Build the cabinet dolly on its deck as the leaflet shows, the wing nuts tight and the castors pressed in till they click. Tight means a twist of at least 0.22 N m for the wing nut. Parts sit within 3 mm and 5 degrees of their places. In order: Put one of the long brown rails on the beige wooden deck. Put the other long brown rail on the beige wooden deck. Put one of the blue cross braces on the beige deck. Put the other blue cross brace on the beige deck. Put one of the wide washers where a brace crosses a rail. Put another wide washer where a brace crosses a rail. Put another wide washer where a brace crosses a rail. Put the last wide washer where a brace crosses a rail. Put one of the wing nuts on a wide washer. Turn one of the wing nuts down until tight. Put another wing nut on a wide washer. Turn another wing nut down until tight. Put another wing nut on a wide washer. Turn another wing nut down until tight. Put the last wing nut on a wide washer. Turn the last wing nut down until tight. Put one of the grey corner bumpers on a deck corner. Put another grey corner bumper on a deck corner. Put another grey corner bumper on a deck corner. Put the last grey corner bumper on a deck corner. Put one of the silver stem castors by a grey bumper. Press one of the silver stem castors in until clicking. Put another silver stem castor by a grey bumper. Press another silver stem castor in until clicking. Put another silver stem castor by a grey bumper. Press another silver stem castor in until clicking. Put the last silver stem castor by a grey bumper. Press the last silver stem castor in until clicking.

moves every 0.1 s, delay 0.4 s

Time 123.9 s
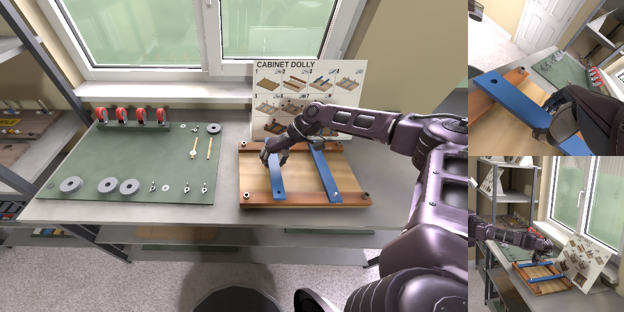C549 R531623349499599489400499500030t512516604i518559605m504559606r490560602l477554591e588558304 E485549

R499504499501500500500
R499504499
R499505499
R500504499
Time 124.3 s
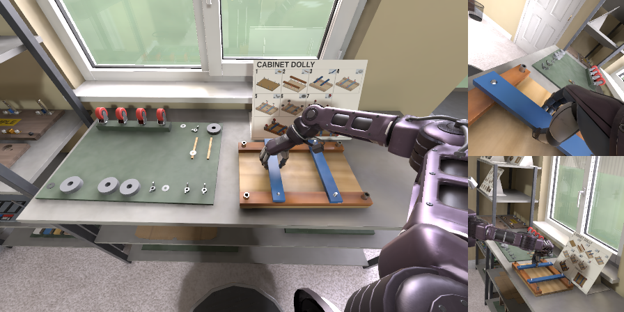C549 R531625348499599489400499500030t512516604i518559605m504559606r490560602l477554591e588559304 E485549

hold
hold
Rt501514497i500493498m500495498r500499500
Rt500500501i500499500m500499500r500499500
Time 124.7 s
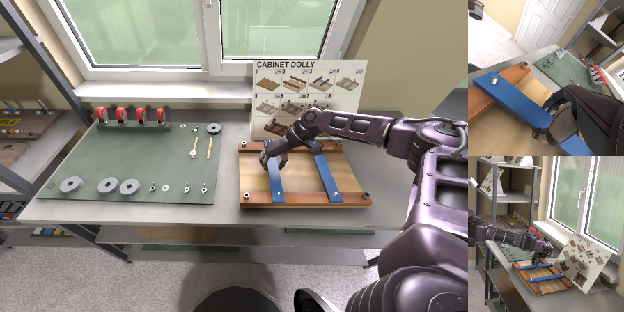C549 R531627349499599490400499500030t512516604i518559605m504559606r490560602l477553591e587560304 E485549

Rt500498500i500502500m500502500r500502500l500502500
Rt500496500i500504500m500504500r500504500l500504500
Rt500493499i500509500m500510500r500508500l501512501
Ri500509500r500508500l499514501
Rt500497500i500505500m500505500r500505500l499517500
Rt500501500l499509499
Rl500503500
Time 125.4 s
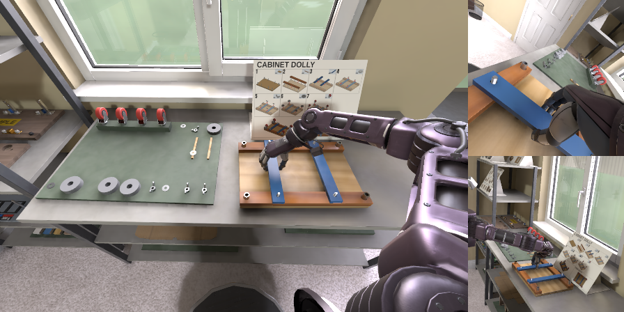C549 R531627349499599490400499500037t512513605i518562605m504562606r490563602l478555591e588560304 E485549

R499499500
hold
hold
hold
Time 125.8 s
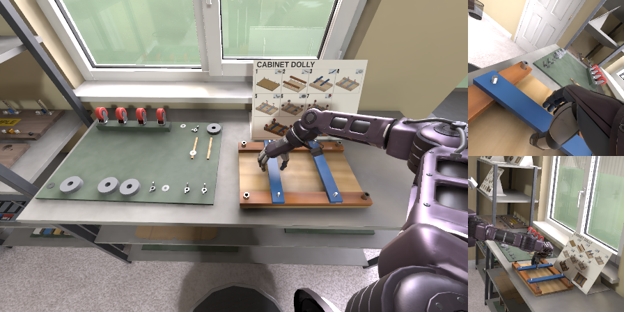C549 R531627348499599490400499500048t512509604i518569605m504569606r490569602l477572591e588560304 E485549

R499489499
R499480499
R500478499
R500482499
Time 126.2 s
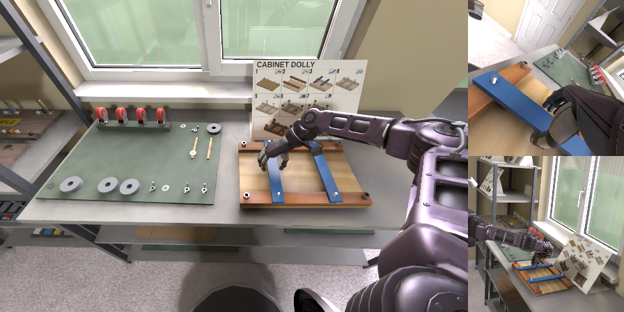C549 R531627349499599490400499500047t512510604i518569605m504569606r490569602l477571592e587560304 E485549

R499489499
hold
hold
hold
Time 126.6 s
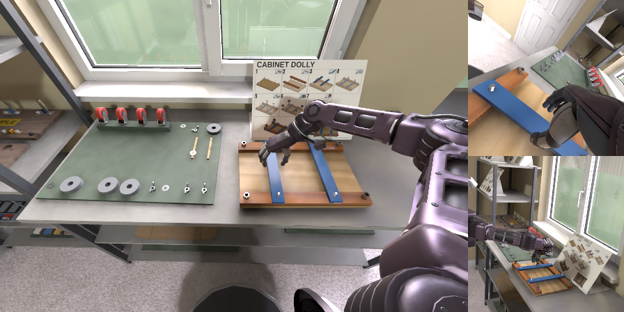C549 R531620349499599490400499500047t512510604i518569605m504569606r490569602l477571592e589557303 E485549

Ri499501500m500499499
Rt500495501i498506501m500490496r500495499l500499500
Rt500488501i497513500m500475482r500478490l502485499
Rt500483500i496517499m501470467r501468473l505468487
Rt501484498i497514497m502478463r502471462l505465469
Ri498508498m501491477r501486464l502478462
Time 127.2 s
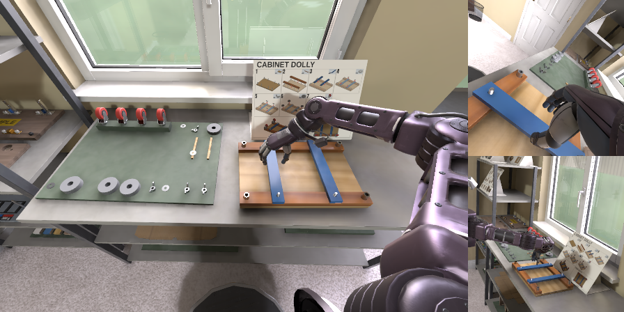C549 R531619349499599490400499500047t512509604i517571606m504567604r490568602l477571592e589557303 E485549

Rl501493471
Rm500500496r500500492l501499489
Rl501500498
Rr501500499l501500498
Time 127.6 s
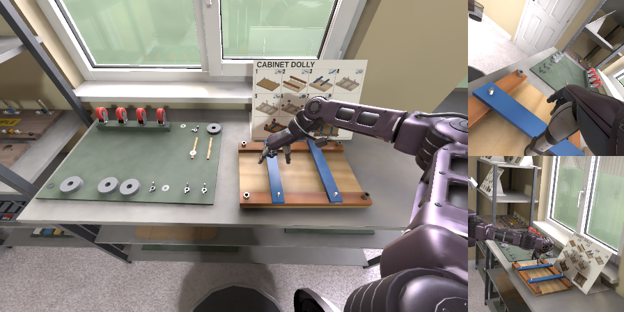C549 R531619349499599490400499500059t513491604i513588604m505536567r491533565l482533564e589557303 E485549

Rl500500498
R498499500t500505501i500494501l500500498
R488499503500501500500t500510500i500487496e493497507
R474500507501503500500t500512496i500484490e485496514
R457501513502506499500t500513489i500487487
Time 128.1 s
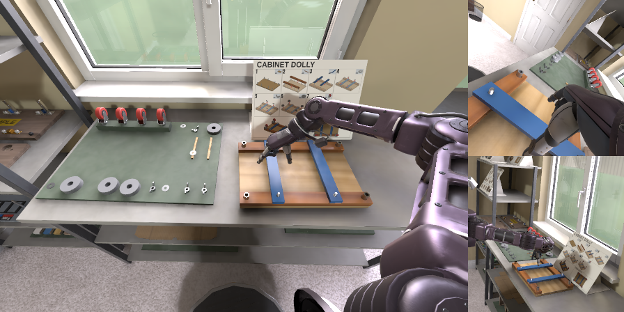C549 R531619349499599490400499500061t513489603i513589604m505536563r492534556l482533551e589557303 E485549

R444501517502508499500t499512487i500490490
R437501518503509500500t500511490i500497496
R436501519503509500500i500497499
R435501519503510500500i500497500e451497524
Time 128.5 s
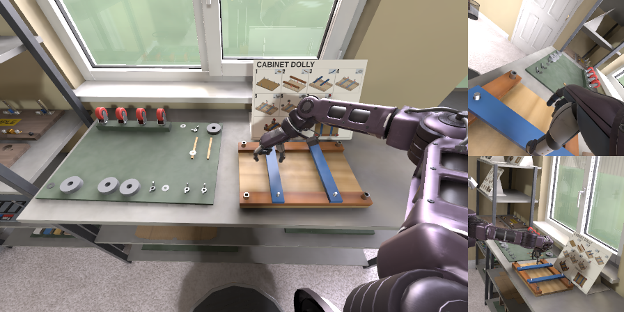C549 R521619352499600491400500505039t513502600i513571596m505536563r492534556l482532551e583556308 E485549

R434502520503510499500t500502500i500498500e444495522
R434501520504509499500t500509499i501491498m500500498r500500498l500500498e441498518
R436501519504509500500t500502500i500497499m500500499r499500500l500500499e439500514
R442501517503509500500t501508498i502491497m500500498r500500498l500501498
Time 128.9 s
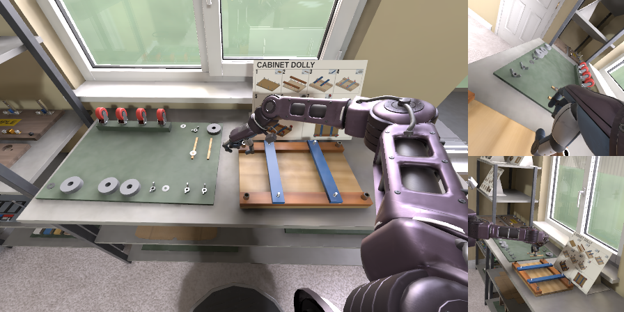C549 R496620360499600493402500517026t513513590i513566592m505536563r492534556l482532551e565555318 E485549

R449501515503508500500t500497500i499503501m500500501r500500501l500500501
R461500511503506500500
R473500507502504500500
R486500504
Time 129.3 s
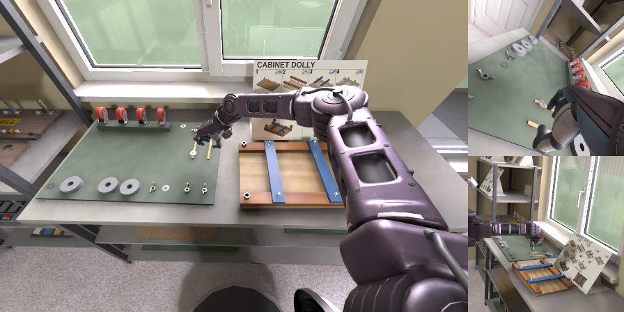C549 R471621368500600497405501530018t513518590i514560590m505537561r492534555l482533549e541555324 E485549

R495500501i500501500
hold
hold
hold
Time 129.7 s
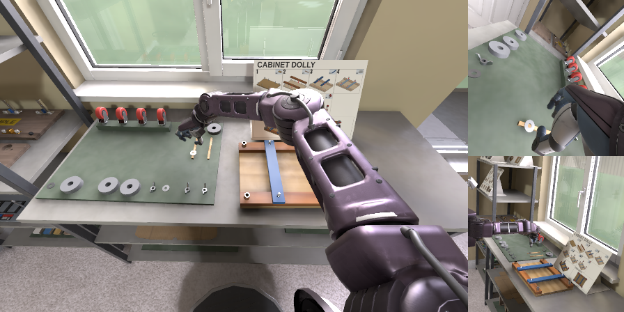C549 R459621372500600499406500535022t513516590i513563591m505536562r492534555l482532550e528557324 E485549

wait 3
R500506499500495500500
R501513499500490500500
R501522499500488500500
R501526498500489500500
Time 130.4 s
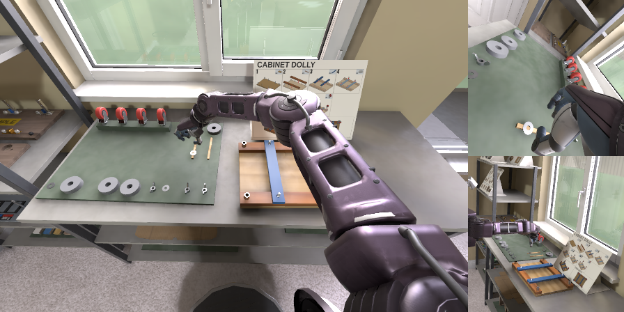C549 R459621372500600499407500535022t513515590i514564591m505536562r492534555l482532550e528557324 E485549

R500524498501493500500
R500518499
R500513499
R500510499
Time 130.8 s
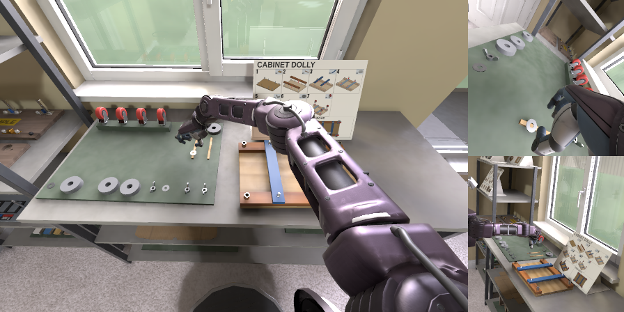C549 R459628372500600499403500523022t513515590i514564591m505536562r492534555l482532550e524567322 E485549

R500506499
hold
hold
Rt501504500i501495500
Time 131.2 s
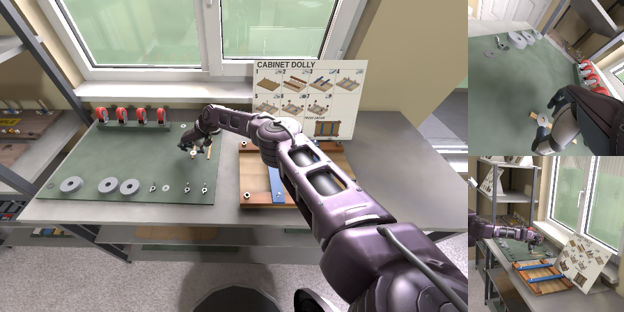C549 R459635372499600500402499519022t513515590i514564591m505536562r492534555l482532550e522572321 E485549

hold
R499499499
Rt500503500i500495500
Ri500495500
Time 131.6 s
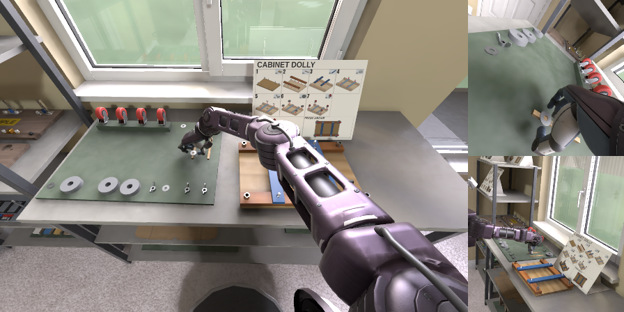C549 R459636372499600500402500519021t513516590i514563591m505536562r492534555l482532550e522572321 E485549

Rt500502500i500495500
Rt501502500i501495500
Rt501503500i501495500
Rt501504500i501495500
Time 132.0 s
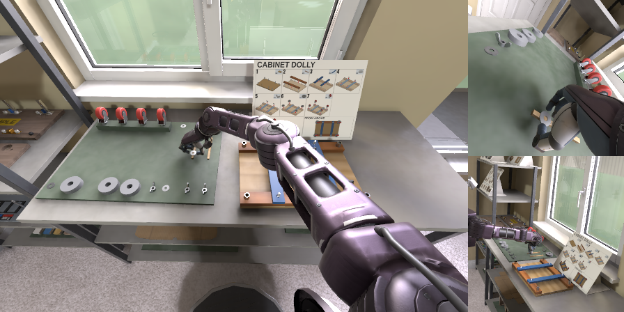C549 R459636372500600500402500519014t514520590i514556591m505536562r492534555l482532550e521572321 E485549

Rt500501499i500499499
Rt499504498i500497497m500500498r500500498l501500498
Rt499503499i500497498m500500497
Rt500503499r500500497
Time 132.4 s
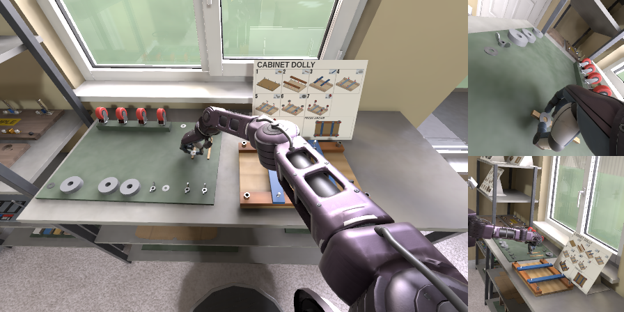C549 R459636372499600500402499519010t515522591i515552592m505536562r492534555l482532550e521572321 E485549

Rt500502499m500500497l500500498
Rr500500498
Rm500500498r500501498
hold
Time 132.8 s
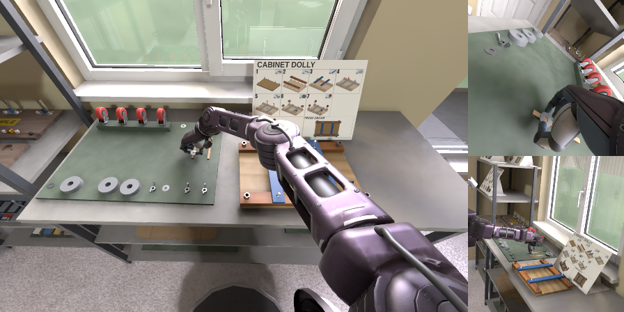C549 R459636372499600500402500519009t514523591i515553592m505537560r492534553l483532549e521572321 E485549

R500498499
R501488498l500501499
R505478496e517480508
R517476489500499500500
R529481480500497500500
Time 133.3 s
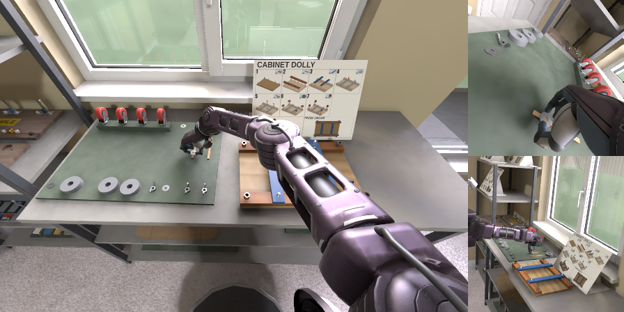C549 R459636372499600500402500519009t514523591i515554592m505537557r492534551l482532547e522572321 E485549

R541486471499497500500
R549489466499496500500i501495498
R553490464499496500500t500502499i501494498m500500499r500500499l500501499e562479491
R553490464500496500500t500503499m500501498r499501499
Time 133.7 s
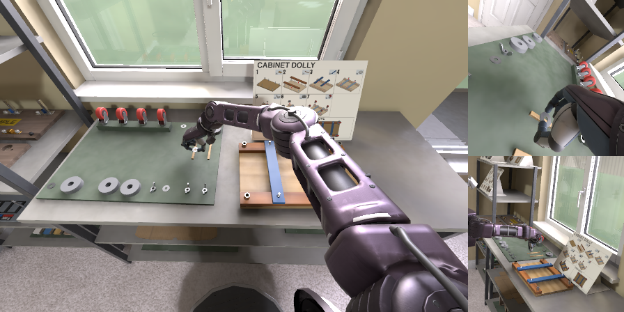C549 R466628368500600500402500517009t514523590i515554592m505537557r492534551l482533546e535563324 E485549

R552490464499496499500r499501498l500501498
R553490464499496499500i501494497m500501498
R553490464499496500500
R553490464499495500500r500500499e553495464
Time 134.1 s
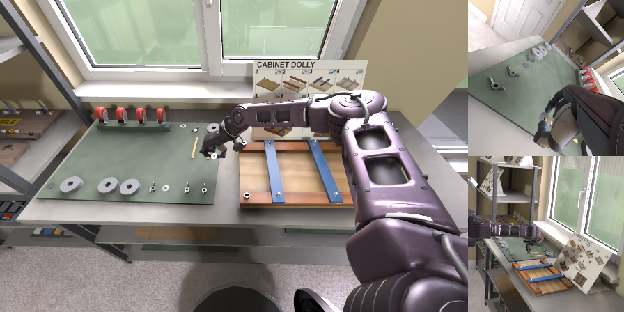C549 R486623354499600500401499512009t515523591i515553592m505537556r492535550l482534545e561553320 E485549

R552491464499495499500e550497460
R550492465500496499500e546500456
R546495469500496499500
R538498474499497500500
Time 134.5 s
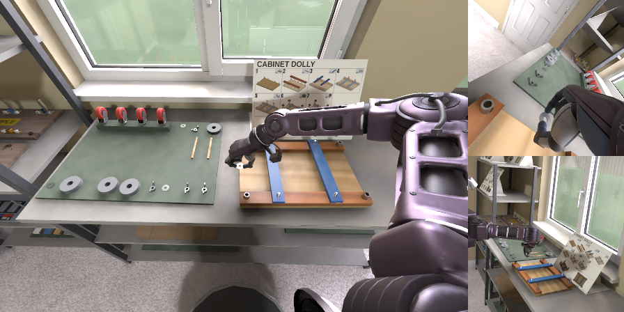C549 R508619340499600500400499507010t515523591i515553592m505538555r491535549l482535544e583550308 E485549

R528499481499498500500
R520500487499498499500
R510500493t499503498
Rt499502499i501496498m500499501r500500501
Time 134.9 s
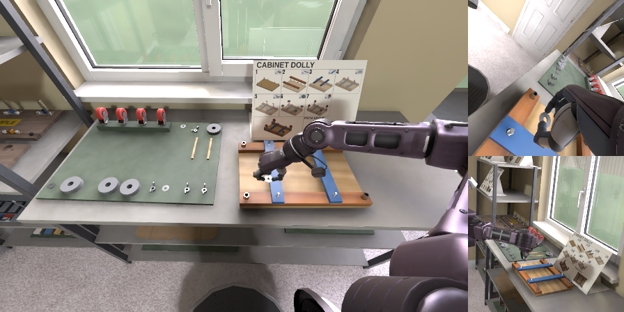C549 R527618327499600500400499502010t515523591i515553592m505538555r491535548l482535544e599552291 E485549

Rl501499501
Rm500499502r500500502
Rl500499502
hold
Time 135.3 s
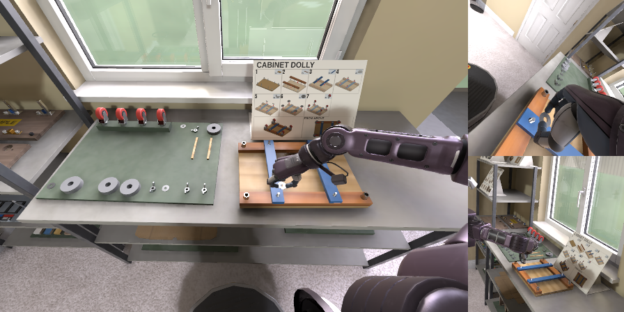C549 R532618324500600499400500500010t514523591i515553592m505538555r491535548l482535544e603553285 E485549

hold
hold
R497506496
R496512493501500500500
R496515493
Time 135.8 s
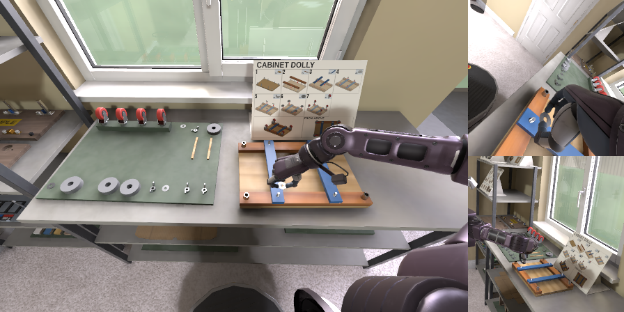C549 R532618324500600499400500500009t514523591i515553592m505537557r491535550l482533546e603553286 E485549

R498513496
R499508498
hold
hold
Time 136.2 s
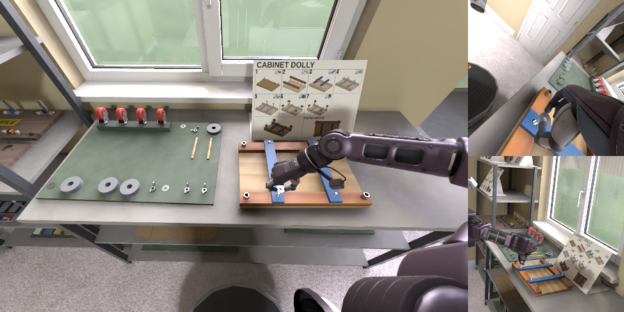C549 R531622322500600500400500500009t514523591i515553592m505537557r491535550l482533546e602554286 E485549

R499500500
R499502500
R498504500
R498505500
R499505500
R500505500
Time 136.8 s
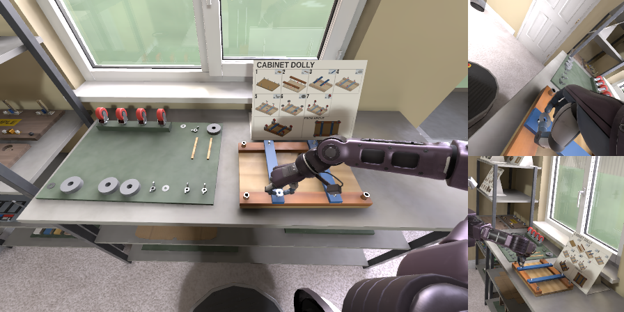C549 R531624322500600500400500500009t514523591i515553592m505537557r491535550l482533546e602555287 E485549

R499505499
R499506499
R499505499
R499503500
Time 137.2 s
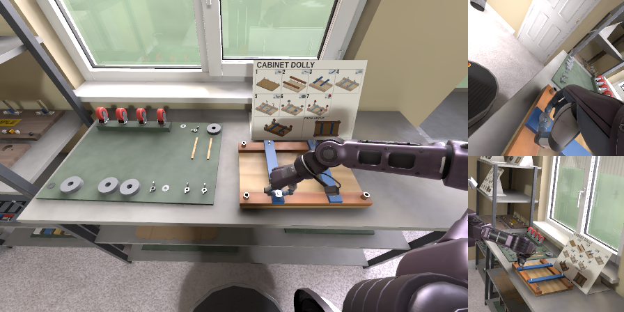C549 R531626322500600500400500500009t514523591i515553592m505537557r491535550l482533546e602555287 E485549

hold
R499500500
hold
hold
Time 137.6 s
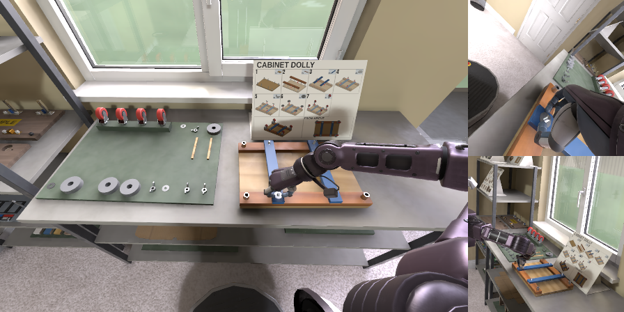C549 R531628322500600500400500500009t514523591i515553592m505537557r491535550l482533546e601556288 E485549

hold
hold
hold
Rt500502499i500497499
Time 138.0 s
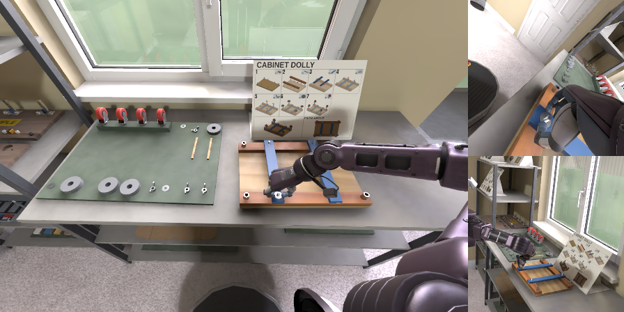C549 R531628322500600500400500500009t514523591i515553592m505537557r491535550l482533546e601556288 E485549

Rt500501500i500499500
Rt500499500i500501500
Rt500497500i500503500
Rt500494501i500505500
Rt499494500i499508500m500500502r500500502l500500501
Ri499508500m500500504
R500500499t500496499i499506499m500500504l500500501
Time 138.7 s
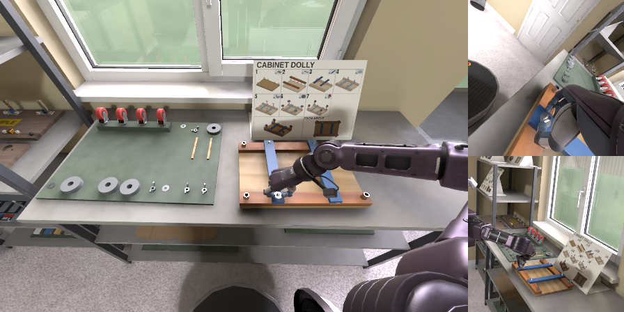C549 R531628322500600500400500500010t514522591i515553592m505537557r491535550l482533546e601556288 E485549

Rt500498499i499502500m500500503r500500502l501500501
Rt501500500i500499500m500500502l501500501
Rt500502500l501500501
Ri500498500m500500501r500500501l500500501
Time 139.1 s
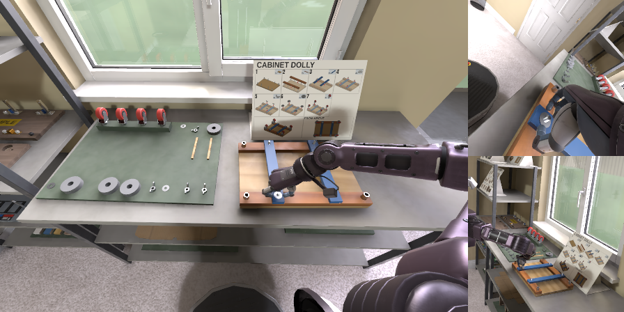C549 R531628322500600500400500500020t513517591i514562592m505536559r491535552l481533547e601556288 E485549

Rt500502500l500500501
R499499500l500500501
R499489500r500499501
R498476500t500497500i500503500l500500501
R489471500500504501500t500497500
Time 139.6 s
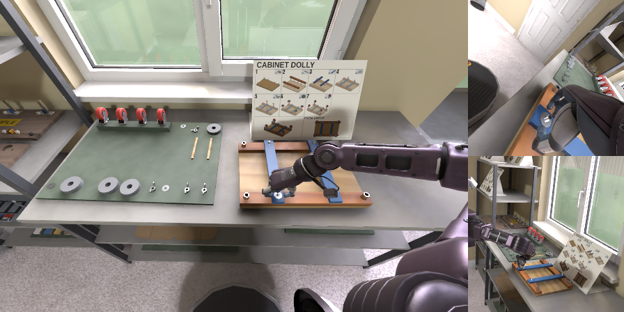C549 R531628322500600500400500500019t514517590i514561591m505536562r491535554l482533549e601556288 E485549

R477476502500508500500
R460487506500513499500
R445496508500518499500
R435502509500521500500
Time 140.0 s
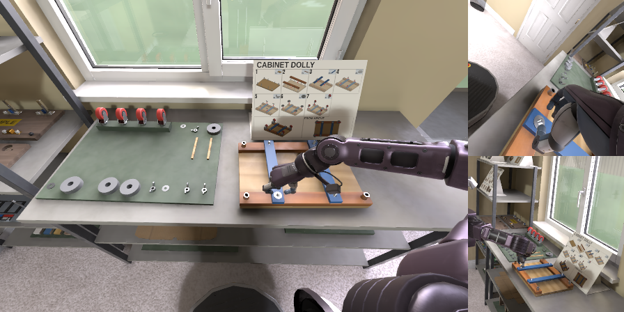C549 R529621322500600500400500502021t514516591i514563591m505536562r491534555l482533550e602554286 E485549

R432504508500522501500
R431505508501522501500
R430505508501523501500e437516541
R429505509501524501500
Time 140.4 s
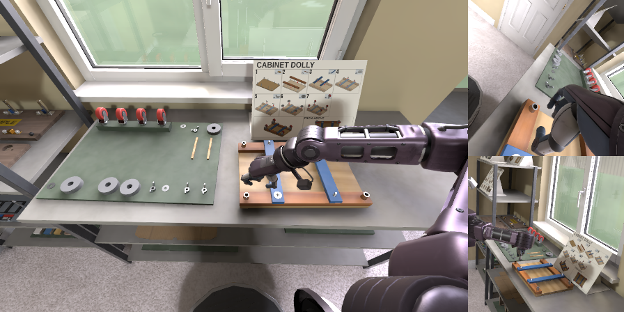C549 R510618325501600500403502525022t514515591i514564591m505536562r491534555l482533550e591552301 E485549

R430505509501524501500
R431506508501523501500
R432505508501523501500e425515512
R437505507501521500500
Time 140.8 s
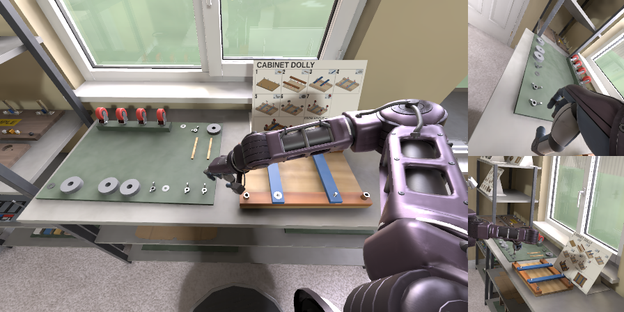C549 R482620329501600499416501554022t514515591i514564591m505536562r491534555l482533550e566558318 E485549

R445504506501518500500
R458504504501514500500
R471503503501510500500
R485502501501506500500
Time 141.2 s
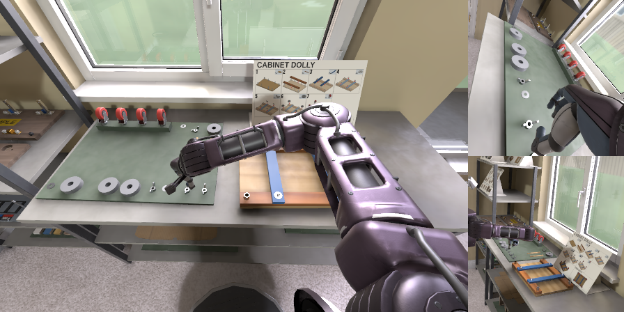C549 R454621333500600499437500578022t514515591i514564591m505536562r491534555l482533550e536564324 E485549

hold
hold
hold
hold
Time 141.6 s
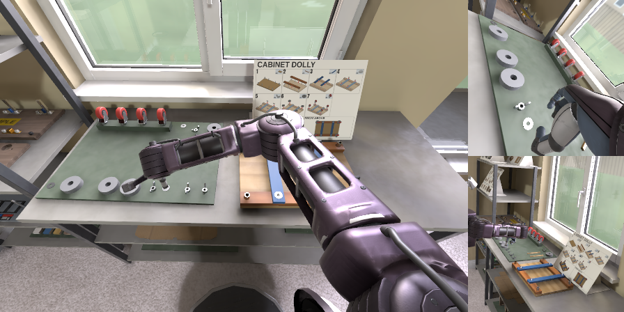C549 R441623334500600500450500587022t514515591i514564591m505536562r491534555l482533550e521567322 E485549

hold
hold
hold
R500500500
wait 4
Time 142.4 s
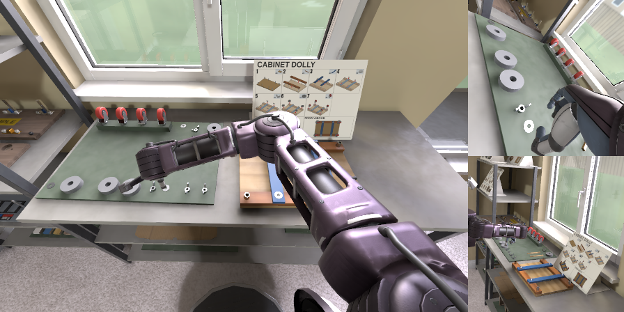C549 R441623334500600500450500587022t514515591i514564591m505536562r491534555l482533550e520567322 E485549

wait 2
R499512499
R499525500e498511497
R500530499
R500526499
R500521499
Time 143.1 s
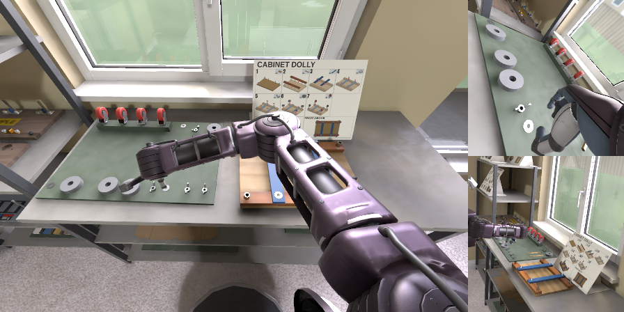C549 R441624335500600500450499587022t514515591i514564591m505536562r491534555l482533550e520568321 E485549

R499514499
R500507499
R500502499
R500500499
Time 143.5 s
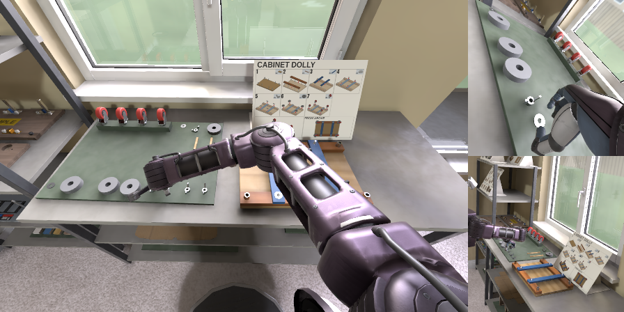C549 R441636335500600500450500587022t514515591i514564591m505536562r491534555l482533550e519574320 E485549

hold
hold
R500500499
R500501499t500505500i500495500
hold
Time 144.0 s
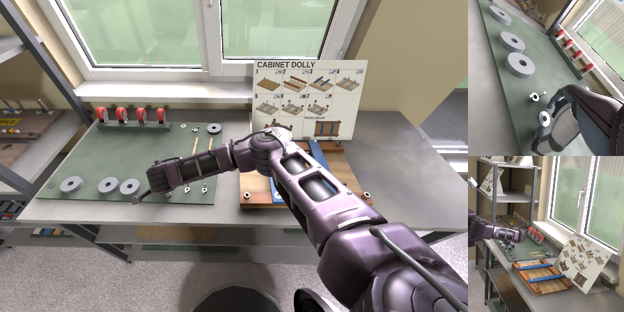C549 R441638335500600500450500587022t514515591i514564591m505536562r491534555l482533550e519575319 E485549

Ri500495500
Ri501495500
Rt501502500i501495500
Ri501495500
Rt500503500i500495500
Rt500503500i500495500
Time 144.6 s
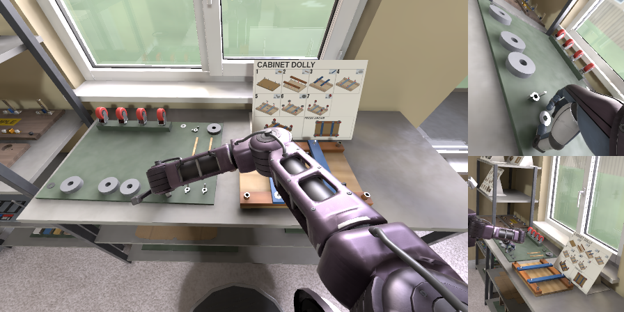C549 R441638335500600500450500587015t514520591i514559591m505536562r491534555l482533550e519576319 E485549

Rt500504500i500495500
Rt500500499i500499499
Rt500503498i501496498m500500498r500500499l501500499
R499501499i501496497m500500497r500500497l501500498
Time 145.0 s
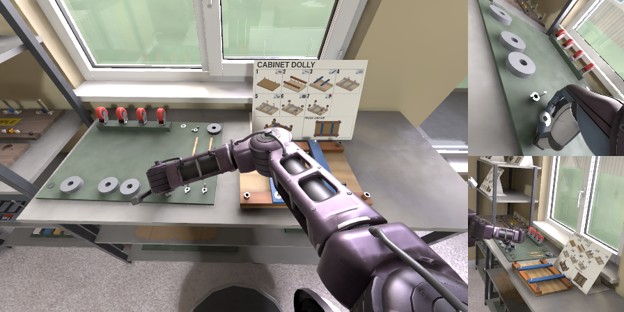C549 R441638335500600500450500587010t514522591i515553592m505536562r491534555l482533550e519576319 E485549

Rt501505498i501495498
R500501499m500500497l500500498
Rm500500497r500500498l500500498
Rt500504498r500500498
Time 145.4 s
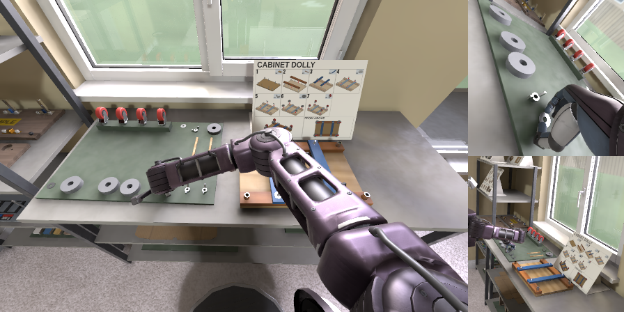C549 R441638335500600500450500587010t514522591i515552592m505536561r491534555l482533549e519576319 E485549

hold
Rm500500498r500500498l500501498
hold
hold
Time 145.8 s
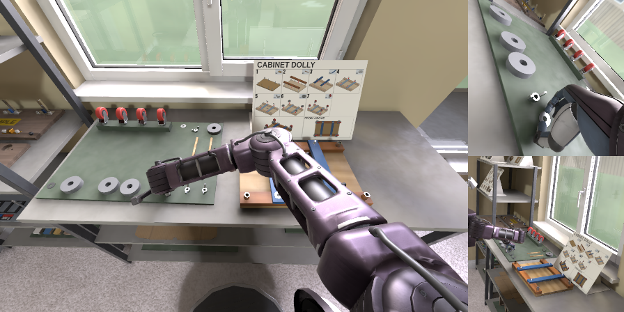C549 R441638335500600500450499587009t515523591i515553592m505536557r492534551l482533546e519576319 E485549

R500487499m500501499r500501499l500500499
R501475500
R508469503500501500500
R518472505500503500500
R536479511500506500500e531474510
R551488515500509499500e542474509
